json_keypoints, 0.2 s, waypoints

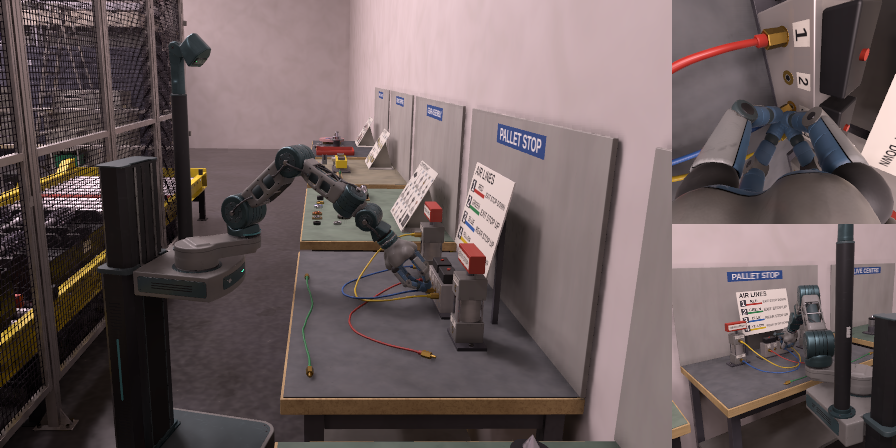R 779 26 70, 66 4 -75, 57 -68 46, 7, tips 0 -15 157, 6 0 157, 0 11 158, -9 0 158. Base. Camera 891 -1670 670, -21 95 -24, 97 22 1
{"arm": {"points": [700.4, 21.4, 160.7, 771.6, 35.1, 64.1, 786.8, 17.0, 76.5], "thumb": [0.0, -15.1, 156.7], "index": [5.5, 0.0, 156.8], "middle": [0.0, 10.6, 157.8], "ring": [-9.1, 0.0, 158.2]}, "base": [0.0, 0.0, 0.000]}

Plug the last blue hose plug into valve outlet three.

{"arm": {"points": [701.9, 21.8, 160.3, 775.5, 33.3, 65.7, 786.8, 19.7, 75.0], "thumb": [0.0, 15.9, 134.2], "index": [-37.3, 0.0, 114.9], "middle": [0.0, -35.3, 114.9], "ring": [36.9, 0.0, 114.2]}}
